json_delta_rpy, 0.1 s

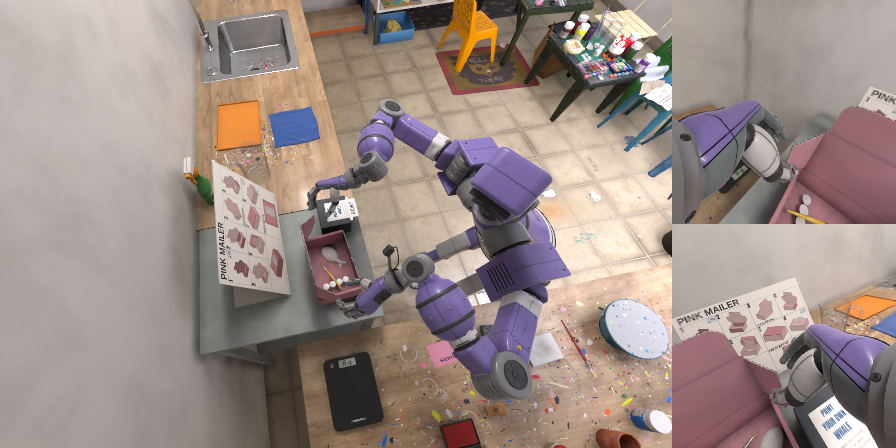R 584 -169 196, 51 49 -71, 69 -72 0, 43, tips 15 18 124, 21 75 125, 4 76 125, -12 76 122. L 573 110 198, 54 -46 -71, -66 -76 0, 43, tips 15 -18 124, 21 -76 125, 4 -76 125, -13 -76 122. Base. Camera 633 324 1065, -9 -44 -89, -97 25 -3

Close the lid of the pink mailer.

{"right": {"position": {"x": 3.7, "y": -1.1, "z": 1.5}, "rotation": {"roll": -0.2, "pitch": 0.1, "yaw": 3.6}, "grip": 0.45}, "left": {"position": {"x": -8.0, "y": 11.8, "z": -0.1}, "rotation": {"roll": 0.1, "pitch": 0.1, "yaw": -3.8}, "grip": 0.44}}
